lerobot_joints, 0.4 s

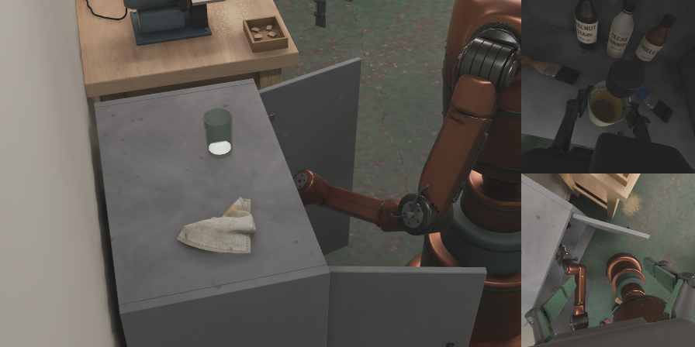R joints 105 26 -65 75 -80 102 -107, 502 94 1126, 0 0 -100, 0 -100 0, 138. L joints 5 25 -21 77 -26 -55 86, 560 500 582, 52 52 -68, 71 -70 0, 65. Torso joints 380. Camera -309 1710 2177, 41 -62 -67, -85 -53 -3
{"right_j1.pos": 104.6, "right_j2.pos": 26.4, "right_j3.pos": -65.2, "right_j4.pos": 75.1, "right_j5.pos": -79.8, "right_j6.pos": 101.8, "right_j7.pos": -107.4, "right_grip.pos": 100, "left_j1.pos": 5.3, "left_j2.pos": 25.2, "left_j3.pos": -21.2, "left_j4.pos": 76.6, "left_j5.pos": -25.8, "left_j6.pos": -54.9, "left_j7.pos": 85.6, "left_grip.pos": 47, "t1.pos": 380.4}

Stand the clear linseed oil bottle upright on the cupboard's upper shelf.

{"right_j1.pos": 104.6, "right_j2.pos": 26.4, "right_j3.pos": -65.2, "right_j4.pos": 75.2, "right_j5.pos": -79.8, "right_j6.pos": 101.8, "right_j7.pos": -107.3, "right_grip.pos": 100, "left_j1.pos": 5.5, "left_j2.pos": 24.8, "left_j3.pos": -21.3, "left_j4.pos": 75.4, "left_j5.pos": -26.3, "left_j6.pos": -54.2, "left_j7.pos": 86.2, "left_grip.pos": 40, "t1.pos": 380.5}
